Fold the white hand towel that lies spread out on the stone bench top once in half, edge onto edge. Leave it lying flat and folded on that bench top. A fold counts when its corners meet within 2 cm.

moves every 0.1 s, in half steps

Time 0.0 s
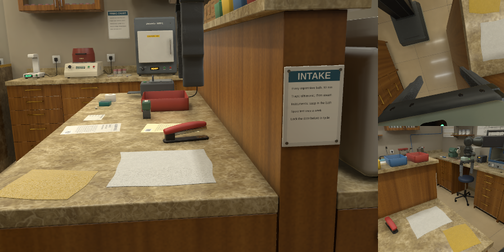C512 R503512378501600500493500600110e483445361

R500500500500500500494
R495500517
R491500543500500500484
R485500570
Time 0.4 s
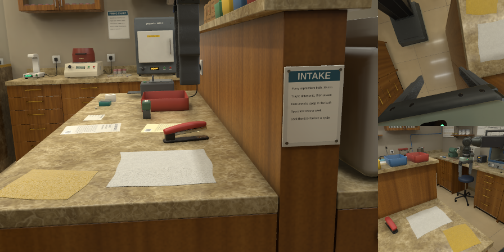C512 R502512384501600500493500600094e483445365

R482500592500500500479
R478500602
R477500606501502501490
R477500606
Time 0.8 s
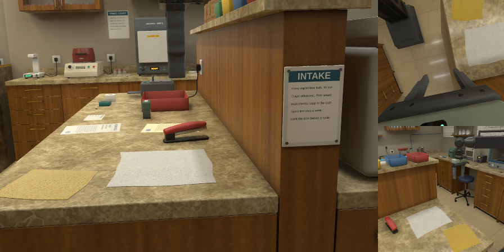C512 R498512403500600499494501600074e480445385

R478500604500500500490
R477500603
R477500603503502500492
R477500603
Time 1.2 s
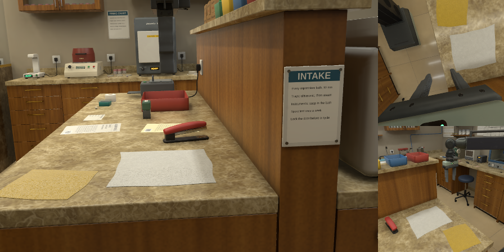C512 R493512426501600499495501600056e477445406

R478500604
R478500604
R478500604
R477500603
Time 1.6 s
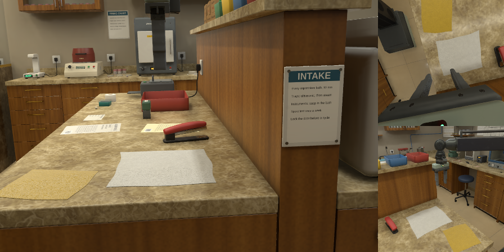C512 R487512452500600500495500600056e474445428

R478500604501502501500
R480500593
R482500576
R490500547
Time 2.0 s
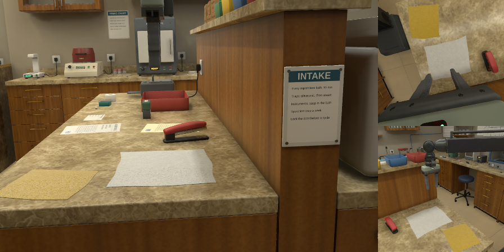C512 R483512471500600500496500600056e471445448

R497500519
R499500501
hold
R500500500
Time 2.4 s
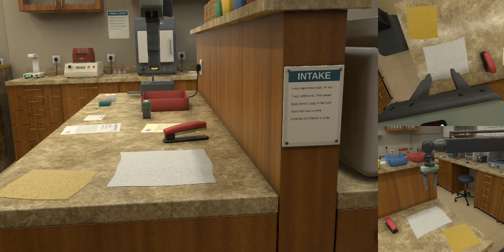C512 R483512472500600500496500600056e471445450

R500502500
R500510500e499510501
R500520500e500520503
R500530500e500530503
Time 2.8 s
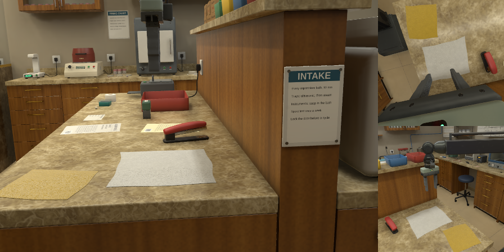C512 R483515472500600500496500600056e471447450

R500538500e501538501
R500546500e500542503
R500554500e500544503
R500556500e499544501
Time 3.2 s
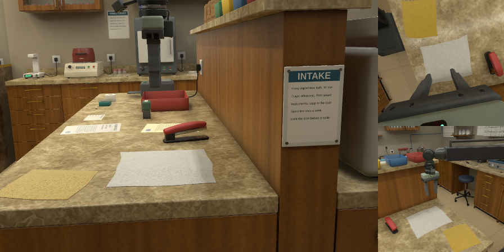C512 R483524472500600500496500600056e471456450

R500556500e500544503
R500558500e501544501
R500556500e501544501
R500556500e501544501
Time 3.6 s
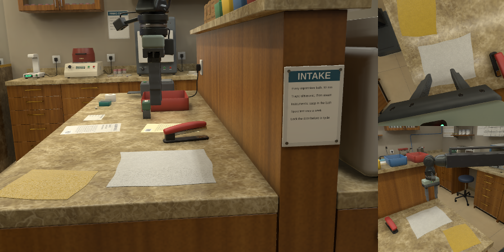C512 R483533472500600500496500600056e471466450

R500556500e500544500
R500556500e500544500
R500558500e500544500
R500558500e500544500
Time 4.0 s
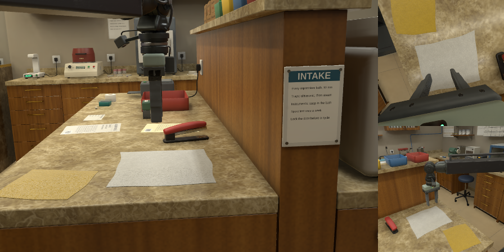C512 R483543472500600500496500600056e471476450

R500556500e500544500
R500556500e500544500
R500556500e500544500
R500556500e500544500
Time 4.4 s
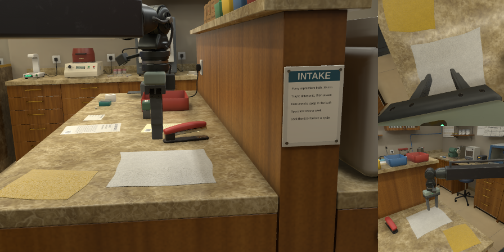C512 R483554472500600500496500600056e471486450

R500556500e500544500
R500556500e500544500
R500556500e500544500
R500556500e500544500
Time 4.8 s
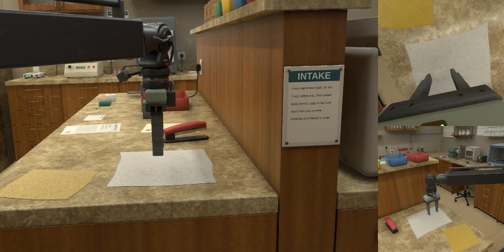C512 R483564472500600500496500600056e471496450

R500550500e500544500
R500542500e500542500
R501528499e500530500
R501512499e500514500
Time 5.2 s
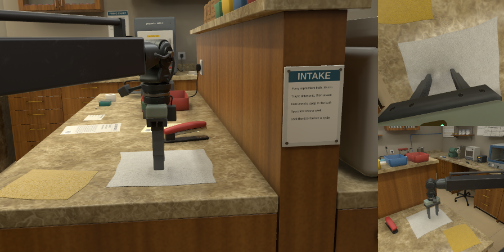C512 R483572472500600500496500600056e471505450

R500502500
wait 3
R499502499
R500510500e499510501
R500514500e499514501
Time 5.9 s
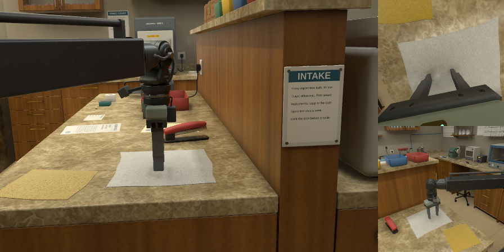C512 R483573472500600500496500600056e471506450

R500510500e499512501
hold
R500500500
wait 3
R500502500
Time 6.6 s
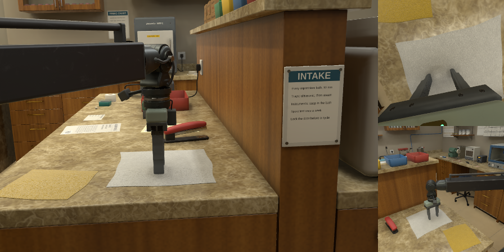C512 R483574472500600500496500600056e471507450

R500504500
R500504500
hold
hold
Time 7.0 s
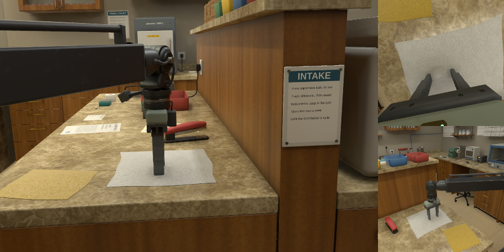C512 R483575472500600500496500600056e471508450

hold
R500502500
hold
R500502500
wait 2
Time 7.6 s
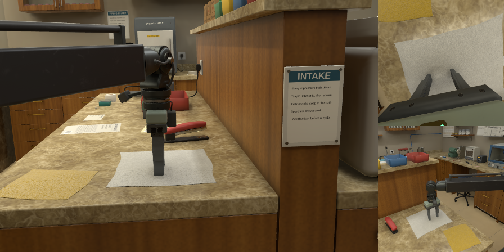C512 R483575472500600500496500600056e471508450

R496502486
R494502471
R494502456
R492502449
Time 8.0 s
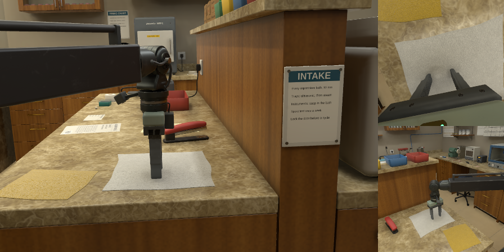C512 R482575465500600500496500600056e470508445

R492502452
R494502462
R498502479
hold
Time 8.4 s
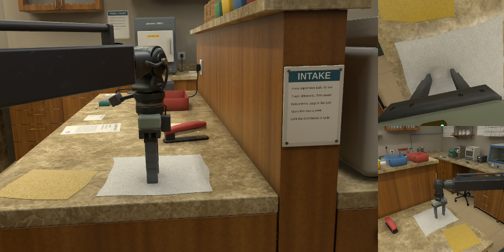C512 R480575459500600500496500600056e468508437

hold
hold
R501496499
R501490499
R501488499
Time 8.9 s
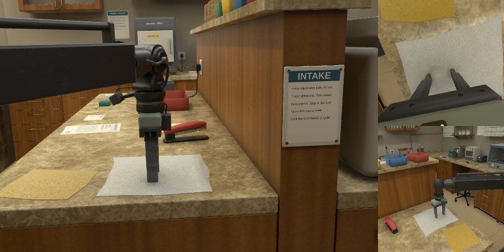C512 R481574459500600500496500600056e468507437

hold
R500500500
hold
hold
R505500537
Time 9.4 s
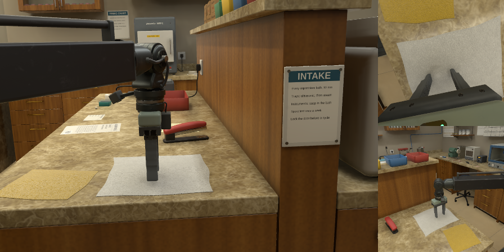C512 R480574459500600500496500600056e468506436

R508500569
R505502554
R502500518
hold
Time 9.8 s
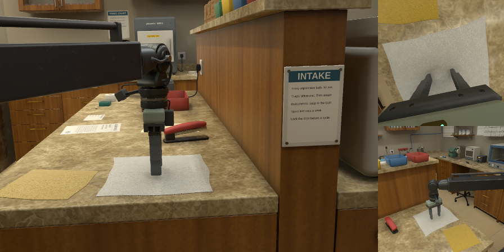C512 R482574469500600500496500600056e470507446

hold
hold
R500504500
R500510500
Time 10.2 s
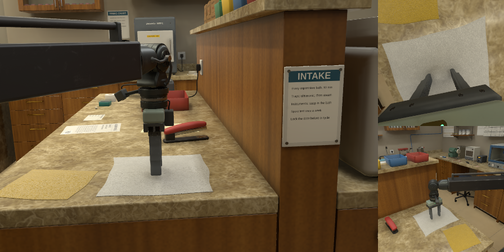C512 R482574468500600500496500600056e470507446

R500510500
hold
hold
R500500500
hold
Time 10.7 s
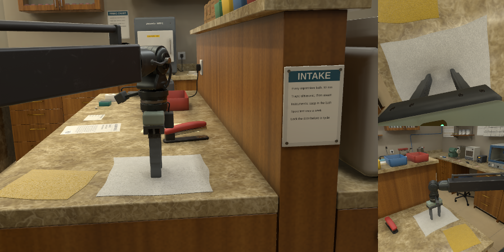C512 R482575468500600500496500600056e470508446

hold
R499500483
R500500465
R499500448500498500500
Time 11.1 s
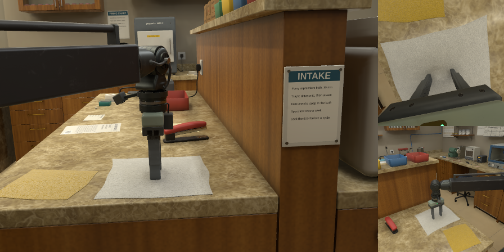C512 R481575464500600500496500600056e469508442

R498500439
R498500434
R500500432499498501500
R500500432
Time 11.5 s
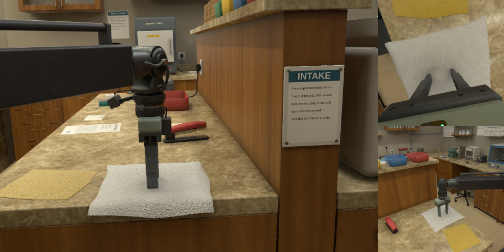C512 R481575450500600500494500600056e468508429

R498500434500498500500
R499500442
R499500456
R500500476
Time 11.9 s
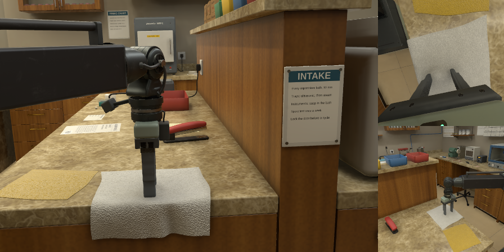C512 R481575439500600500493500600056e467508418

hold
hold
hold
hold
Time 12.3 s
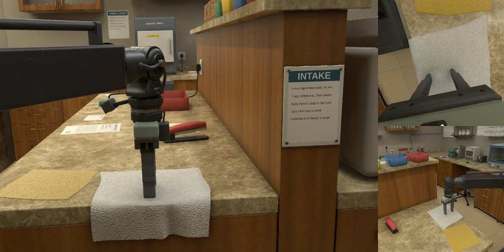C512 R481575438500600500493500600056e467508417

hold
hold
hold
hold
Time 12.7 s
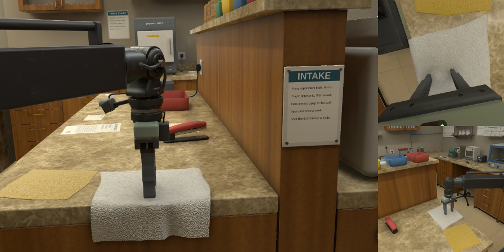C512 R481575438500600500493500600056e467508417

hold
hold
hold
hold
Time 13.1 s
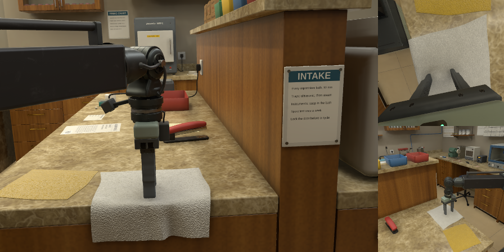C512 R481575438500600500493500600056e467508417

hold
hold
hold
hold
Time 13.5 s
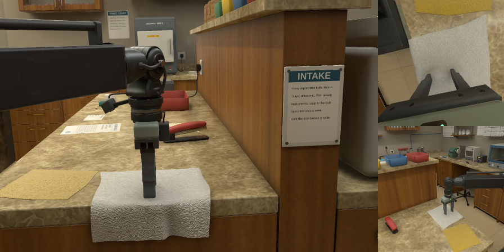C512 R481575438500600500493500600056e467508417

hold
hold
hold
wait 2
R501502499
